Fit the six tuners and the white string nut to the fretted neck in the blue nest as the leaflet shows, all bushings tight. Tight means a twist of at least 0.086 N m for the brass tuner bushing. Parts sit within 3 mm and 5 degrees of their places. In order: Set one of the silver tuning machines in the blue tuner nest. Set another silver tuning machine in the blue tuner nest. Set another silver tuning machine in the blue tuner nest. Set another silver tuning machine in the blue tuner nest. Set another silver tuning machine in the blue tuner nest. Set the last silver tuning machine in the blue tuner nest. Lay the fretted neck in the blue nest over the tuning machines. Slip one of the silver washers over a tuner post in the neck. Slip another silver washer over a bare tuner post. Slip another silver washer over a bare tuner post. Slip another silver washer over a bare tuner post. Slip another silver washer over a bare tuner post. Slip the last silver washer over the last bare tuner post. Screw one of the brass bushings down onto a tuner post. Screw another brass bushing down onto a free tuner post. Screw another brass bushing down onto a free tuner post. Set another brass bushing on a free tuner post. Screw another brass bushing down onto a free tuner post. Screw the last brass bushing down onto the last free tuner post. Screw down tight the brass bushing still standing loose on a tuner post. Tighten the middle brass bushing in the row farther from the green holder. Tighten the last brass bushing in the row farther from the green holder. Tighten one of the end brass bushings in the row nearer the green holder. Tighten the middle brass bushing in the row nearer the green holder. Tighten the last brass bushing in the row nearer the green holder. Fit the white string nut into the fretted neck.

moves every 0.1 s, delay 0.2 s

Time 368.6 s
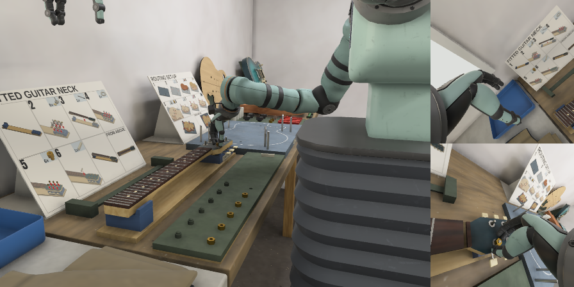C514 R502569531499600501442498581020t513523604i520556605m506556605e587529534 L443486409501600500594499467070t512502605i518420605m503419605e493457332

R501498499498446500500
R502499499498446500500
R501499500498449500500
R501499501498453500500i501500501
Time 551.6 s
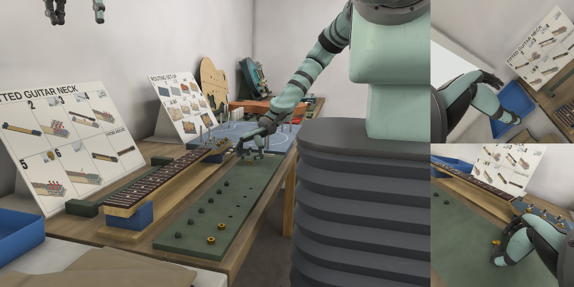C514 R525580517492586450401499513016t514519591i514559591m505537562e596489559 L443486409501600500594499467070t512502605i518420605m503419605e493458332

R501499499
R501500499500499500500t501504499i501496499m501500498
R501501499500498500500t500501500i500499500m501500500
R501502500500498500500t500503499i500497499
R501503500501498500500t500500501i500501500m500500501
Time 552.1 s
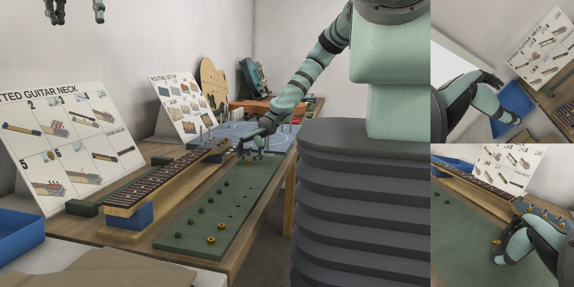C514 R525580517493586450401499511012t514522590i515556591m505537561e597490559 L443486409501600500594499467070t512502605i518420605m503419605e493458332

R501503499
R501503499500499500500t500499500i500502501
R501503499
hold
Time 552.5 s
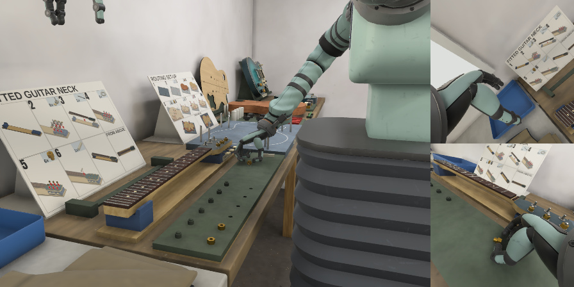C514 R525582517495586450400499509012t514522591i515557591m505537562e597492558 L443486409501600500594499467070t512502605i518420605m503419605e493458332

R501500499
hold
hold
Rt500502500i500497500
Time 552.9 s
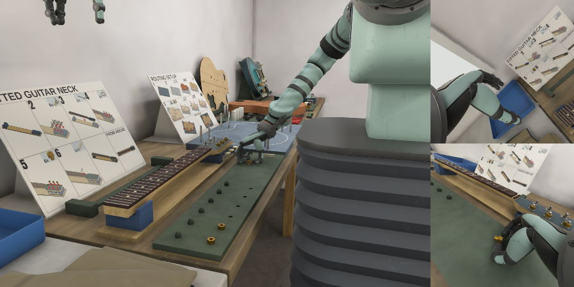C514 R525583517495586450400499509012t514522590i515557592m505537562e598493558 L443486409501600500594499467070t512502605i518420605m503419605e493458332

Rt500505500i500495500
Ri500495500
Ri500495500
Ri500495500
Rt500501500i501495500
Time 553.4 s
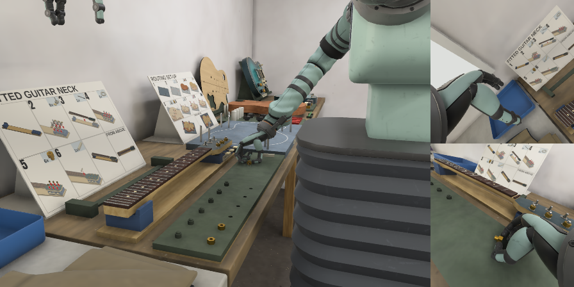C514 R525583517495586450400499509005t514526590i515552592m505537562e598493558 L443486409501600500594499467070t512502605i518420605m503419605e493458332

Rt500498500i500499499
Rt500501499i500498498m500500499
Rt501504498i501496497m500500497
Rt501505497
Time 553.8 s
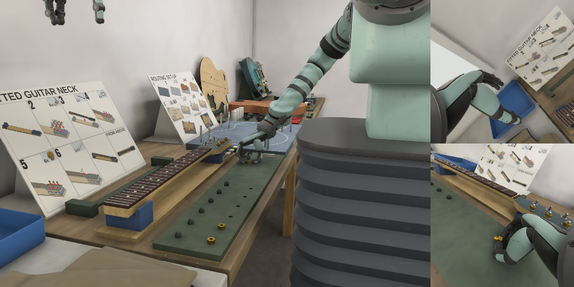C514 R525583517495586450400499509005t514525590i515550591m505537562e598493558 L443486409501600500594499467070t512502605i518420605m503419605e493458332

Rt501506498i501494498m500500497
Rm500500497
Ri500495498
Rt500503499i500498500m500500497
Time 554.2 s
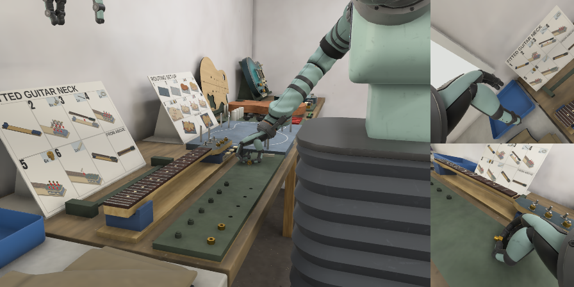C514 R525583517495586450400499509004t515526590i515549591m506537558e598493558 L443486409501600500594499467070t512502605i518420605m503419605e493458332

hold
R501498500
R501497500
R501496499t500504499i500496499
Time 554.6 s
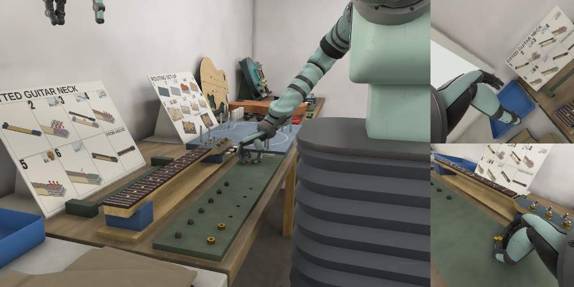C514 R525583517495586450400499509004t515527590i515549592m506537555e598493558 L443486409501600500594499467070t512502605i518420605m503419605e493458332

R500495499i501496498
R500495499
R501495499
R501495499
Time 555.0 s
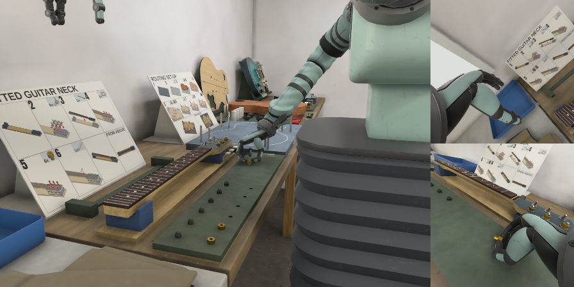C514 R525582517495586450400499509003t515527591i515549592m506537555e597491559 L443486409501600500594499467070t512502605i518420605m503419605e493458332

R501495500
R501495500
R500496499
R500497499
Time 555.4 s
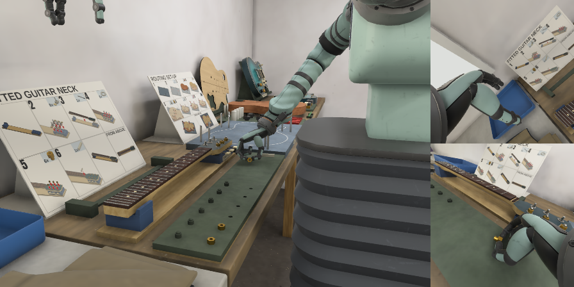C514 R525580517495586450400499509003t515527591i516548592m506537555e597489559 L443486409501600500594499467070t512502605i518420605m503419605e493458332

hold
hold
R501498499501500500500
R501498499502500501500
R500498499503500501500
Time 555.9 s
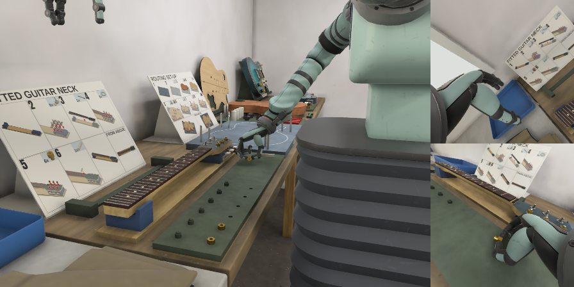C514 R525580517495586450400499509003t515527591i516548592m506537555e596488559 L443486409501600500594499467070t512502605i518420605m503419605e493458332

R500497499505500500500
R500496500508499500500
R500496500510499500500t501505498
R500495500511499500500t501504498i500497499
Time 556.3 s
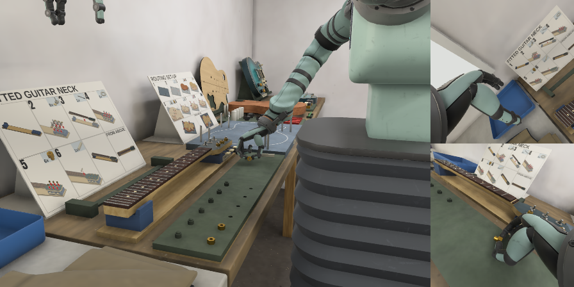C514 R525579517494589456400497509003t515527591i516548592m506537555e590483560 L443486409501600500594499467070t512502605i518420605m503419605e493458332

R501495500512499501500t501505498i500496499
R501495500512499501500t500504498i500497499
R501495500513499500500t500504498e485492498
R500496500513499500500
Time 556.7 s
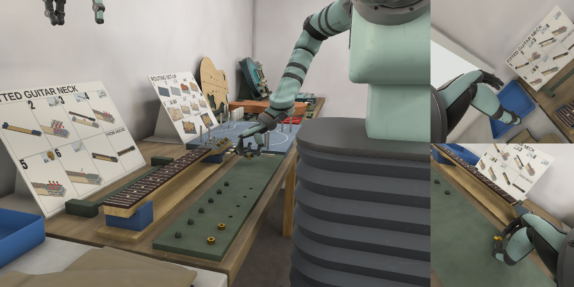C514 R525578518493596472400495507003t515527590i515548592m506537555e581477560 L443486409501600500594499467070t512502605i518420605m503419605e493458332

R500496499512499500500
R500495499513500500500
R500495500513499500500
R500496500513499500500i501496498
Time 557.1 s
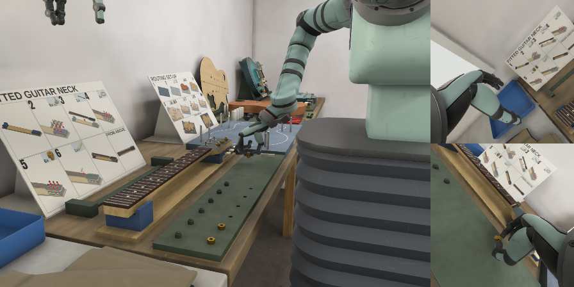C514 R524577519493599490400493504003t515528590i515548592m506537555e575475558 L443486409501600500594499467070t512502605i518420605m503419605e493458332

R500496499513499500500
R501495499512499500500
R501496500512499500500
R500496500513499500500
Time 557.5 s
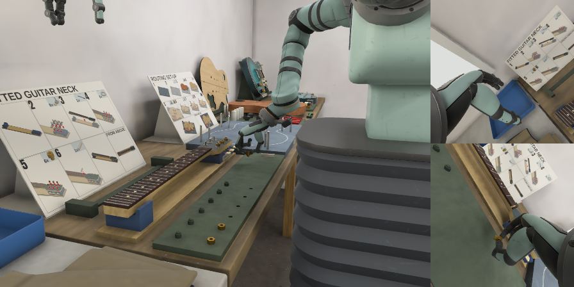C514 R524575520493599510400493502002t515528590i515548592m506537555e569474557 L443486409501600500594499467070t512502605i518420605m503419605e493458332

R500496499513500500500e488507494
R500497499513500500500e493511496
R500496500513499500500e495512497
R501497500513499500500e496513497 Le500499501
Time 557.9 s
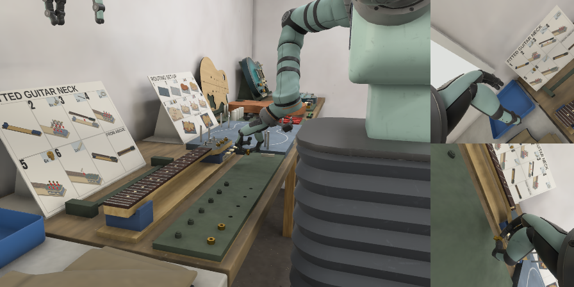C514 R524574521493595529400492499002t515528590i516548592m506537555e564477554 L443486409501600500594499467070t512502605i518420605m503419605e493457332

R501496500512499500500e492511494
R500496500512499500500e491510494
R500497500513500500500e493514494
R500496500513500500500e491512493
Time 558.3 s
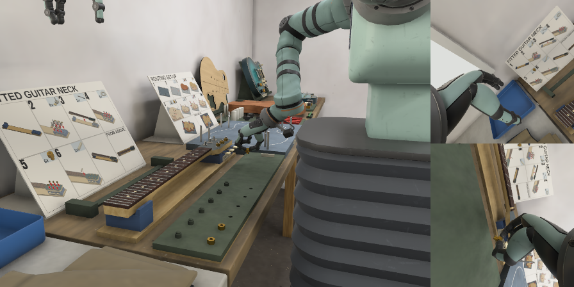C514 R524573522492588546400493496002t515528590i516548592m506537555e561482552 L443486409501600500594499467070t512502605i518420605m503419605e493457332

R500497500513499500500e491512492
R501498500513499500500e493514493
R501497500513500500500
R501497500513500499500
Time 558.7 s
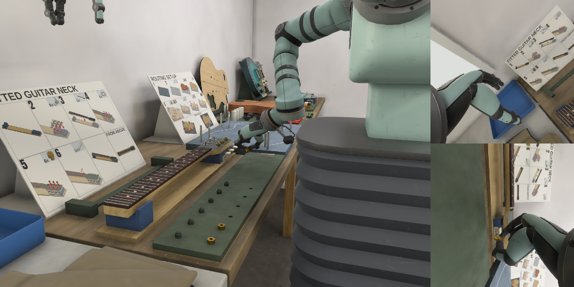C514 R523571523492577563400494494002t515528590i516548592m506537555e558487549 L443486408501600500594499467070t512502605i518420605m503419605e493457332

R500496500513499499500t501503499
R499497500512499500500
R500497500512500500500
R500497501513500499500
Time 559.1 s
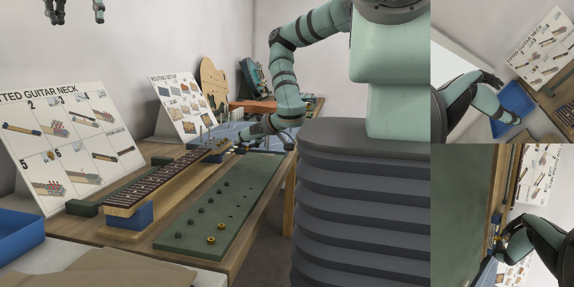C514 R523570523492564577400497492002t515528590i516548592m506537555e551490544 L443486408501600500594499467070t512502605i518420605m503419605e493457332

R500497501512500499500
R501497500511500499500
R501497500510500499500e479500478
R500497501509500500500
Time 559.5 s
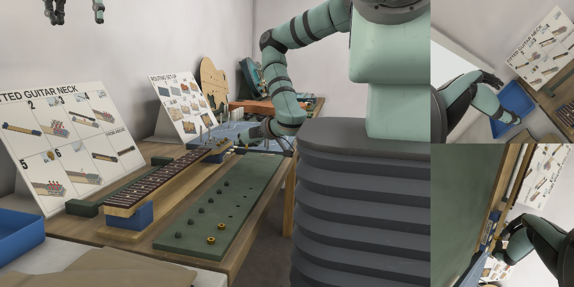C514 R523569524492549587400499491002t515528590i516547592m506537555e543492536 L443486408501600500594499467070t512502605i518420605m503419605e493457332

R500498500507500500500t500504499i500496498
R501499500504501500500
R502499500502501500500
hold
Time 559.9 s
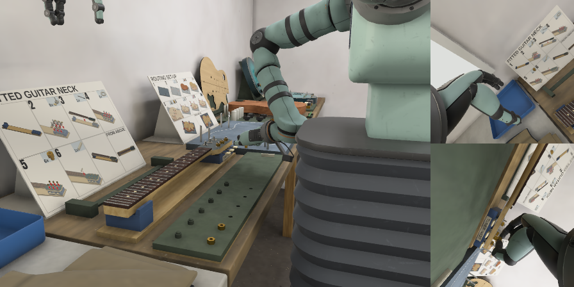C514 R522568525492538592400500491002t515528590i515547592m506537555e536492529 L443486408501600500594499467070t512502605i518420605m503419605e493457332

hold
hold
hold
R501499501
hold
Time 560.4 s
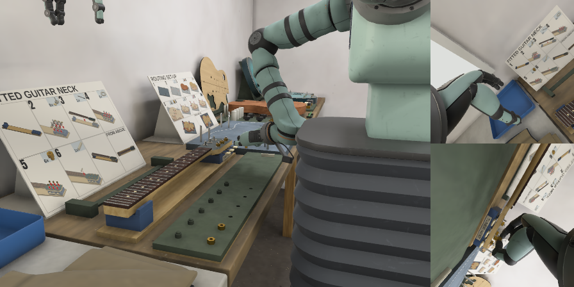C514 R523568525492537593400501492001t515528591i515547592m506537555e536492528 L443486408501600500594499467070t512502605i518420605m503419605e493457332

hold
hold
R501498501
R500498502
R499497503501499500500
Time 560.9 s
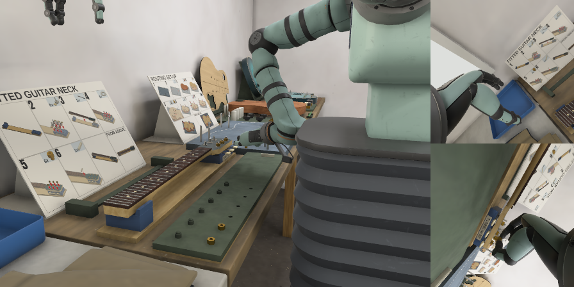C514 R523568525492537593400501492001t515528591i515547592m506537555e536492529 L443486408501600500594499467070t512502605i518420605m503419605e493457332

R498496504
R497495505500499500500
R496495507500499500500
R494494509501498500500
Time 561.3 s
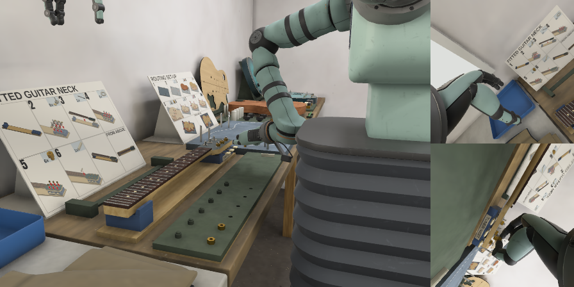C514 R521567527492536593400501491001t515528591i515547592m506537555e537491531 L443486408501600500594499467070t512502605i518420605m503419605e493457332

R493494510501498500500
R493494509501498501500
R493494510501498501500
R492494511500497500500
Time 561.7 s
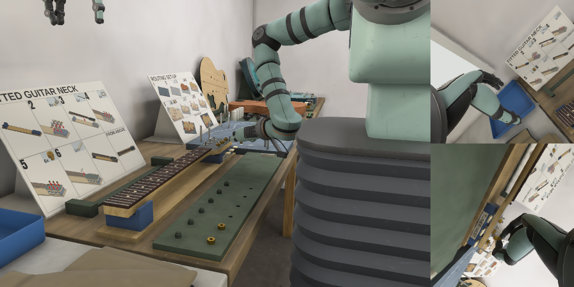C514 R518565530489535593401501488001t515528591i515547592m506537555e540488535 L443486408501600500594499467070t512502605i518420605m503419605e493457332

R492494511500497500500
R492495512501498500500
R491497512501498501500
R491498512501497501500
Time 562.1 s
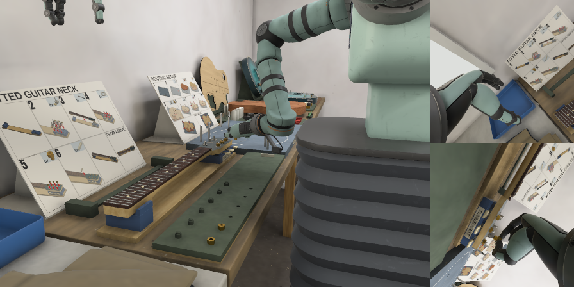C514 R514563535486534593401501485001t515528591i515547592m506537555e544485540 L443486408501600500594499467070t512502605i518420605m503419605e493457332

R491498512501497500500
R491498512501497500500
R491498513
R490498513501498501500e513501509
